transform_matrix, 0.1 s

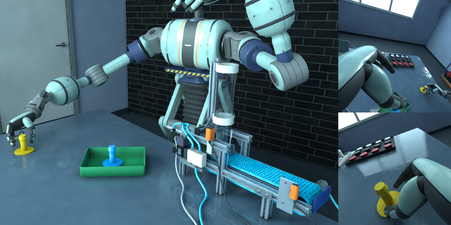R 744 -291 31, 27 74 -62, 94 -35 0, 27, tips 15 18 124, 15 76 125, 6 43 74, -10 40 66. L 494 231 497, 6 -76 -64, -100 -7 -1, 39, tips 15 -10 124, 15 -84 126, 7 -43 74, -10 -40 66. Camera 1216 749 467, -76 -58 -30, -62 79 2
right matrix: 0.219 0.937 0.271 0.744 0.578 -0.348 0.738 -0.291 0.786 -0.004 -0.618 0.031; gripper: 0.027; thumb: 0.015 0.018 0.124; index: 0.015 0.076 0.125; middle: 0.006 0.043 0.074; ring: -0.010 0.040 0.066
left matrix: 0.041 -0.998 0.057 0.494 -0.644 -0.070 -0.762 0.231 0.764 -0.005 -0.645 0.497; gripper: 0.039; thumb: 0.015 -0.010 0.124; index: 0.015 -0.084 0.126; middle: 0.007 -0.043 0.074; ring: -0.010 -0.040 0.066

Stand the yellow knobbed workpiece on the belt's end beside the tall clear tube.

right matrix: 0.219 0.937 0.274 0.748 0.579 -0.351 0.736 -0.279 0.785 -0.003 -0.619 0.022; gripper: 0.024; thumb: 0.015 0.021 0.124; index: 0.015 0.072 0.125; middle: 0.006 0.043 0.075; ring: -0.010 0.040 0.067
left matrix: 0.041 -0.998 0.057 0.493 -0.644 -0.070 -0.762 0.231 0.764 -0.006 -0.645 0.498; thumb: 0.015 -0.009 0.124; middle: 0.007 -0.044 0.074
